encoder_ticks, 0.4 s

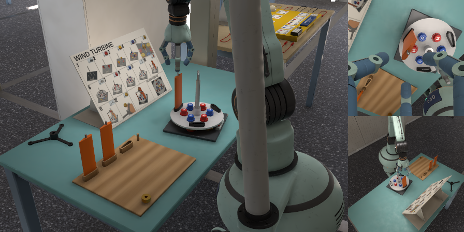R joints 34 6 109 6 53 142, 350 -241 235, 4 -4 -100, -100 -2 -4, 56, tips 0 -36 147, 31 18 147, -31 18 146. Torso joints 230. Base. Camera -242 794 713, 44 -75 -50, -86 -50 0
2438,2121,3289,2113,2656,3661,56,0,-36,147,31,18,147,-31,18,146,230,0,0,2048

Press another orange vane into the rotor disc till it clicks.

2396,2098,3287,2112,2688,3526,56,0,-36,147,30,17,147,-30,18,147,230,0,0,2048
